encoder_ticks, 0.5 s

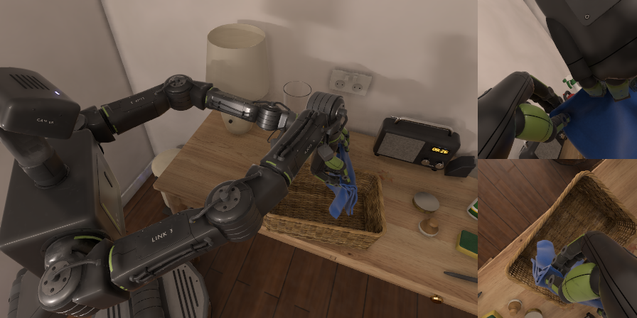R joints 107 6 -95 36 89 -95 -118, 669 -168 279, 65 -43 -63, -52 35 -78, 0, tips 19 41 123, 22 58 126, 6 54 125, -13 50 122, -28 51 110. L joints 95 13 -96 62 32 -16 67, 730 -65 275, 57 -40 -72, -60 40 -70, 0, tips 22 -44 122, 23 -62 128, 6 -55 127, -13 -47 122, -28 -49 109. Torso joints 331. Camera 263 -506 863, 23 64 -73, 93 -36 -3
3265,2120,972,2455,3066,964,706,0,19,41,123,22,58,126,6,54,125,-13,50,122,-28,51,110,3130,2199,950,2756,2408,1871,2812,0,22,-44,122,23,-62,128,6,-55,127,-13,-47,122,-28,-49,109,331

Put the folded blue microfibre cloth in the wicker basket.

3179,2103,953,2372,2996,1083,652,0,21,77,102,20,33,114,5,44,119,-13,49,122,-28,51,110,2972,2046,1096,2461,2244,2016,2765,1,21,-77,103,19,-31,114,5,-41,119,-13,-48,122,-28,-49,109,331
